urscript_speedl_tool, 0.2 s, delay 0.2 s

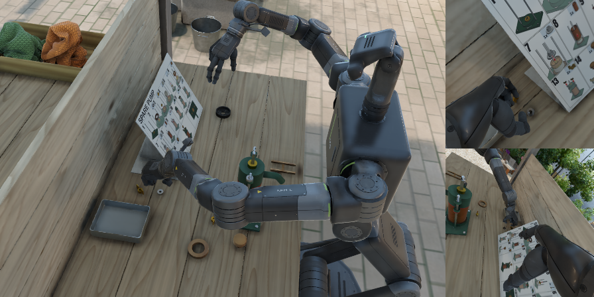R 54 895 1253, -5 100 -7, -65 -9 -76, 96, tips 15 -12 123, 24 103 125, 7 106 125, -10 40 66, -21 39 60. L -157 1176 989, 6 99 13, 91 -1 -41, 20, tips 17 -23 107, 17 -71 108, 6 -44 74, -10 -40 66, -22 -39 59. Base. Camera 2000, 4 71 70, 100 -6 0

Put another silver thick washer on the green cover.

speedl(in_tool([0.000, 0.000, 0.000, 0.00, 0.00, 0.00]), a=5) # right
rq_move(0) # right
set_thumb([0.000, 0.000, 0.000]) # right
set_index([0.000, 0.000, 0.000]) # right
set_middle([0.000, 0.000, 0.000]) # right
set_ring([0.000, 0.000, 0.000]) # right
set_little([0.000, 0.000, 0.000]) # right
speedl(in_tool([-0.001, 0.003, -0.001, 0.00, 0.00, 0.00]), a=5) # left
rq_move(202) # left
set_thumb([0.000, 0.000, 0.000]) # left
set_index([0.000, 0.000, 0.000]) # left
set_middle([0.000, 0.000, 0.000]) # left
set_ring([0.000, 0.000, 0.000]) # left
set_little([0.000, 0.000, 0.000]) # left
set_base([0.000, 0.000, 0.00])
